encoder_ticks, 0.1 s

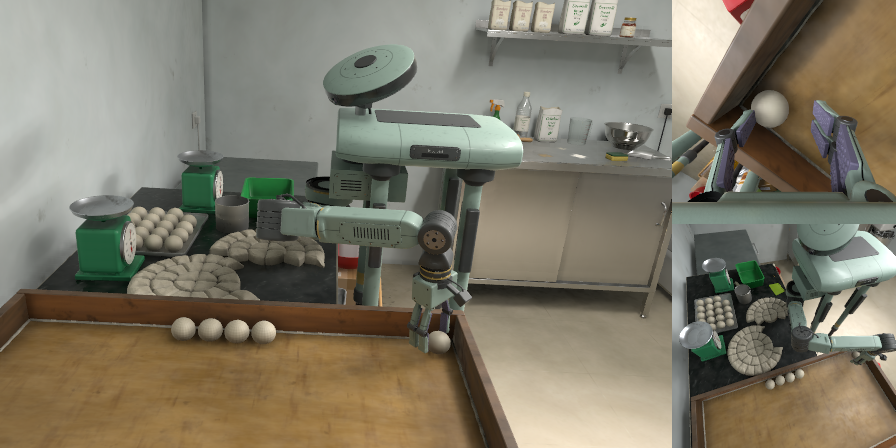R joints -66 108 -82 93 -65 93 30, -13 451 59, -8 -9 -99, 74 66 -12, 72. Torso joints 618. Base. Camera 216 1521 717, -1 -93 -36, -100 -1 6
1299,3276,1112,3106,1305,3112,2385,72,618,0,0,2048

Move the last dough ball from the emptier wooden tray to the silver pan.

1314,3272,1111,3090,1301,3120,2355,72,618,0,0,2048
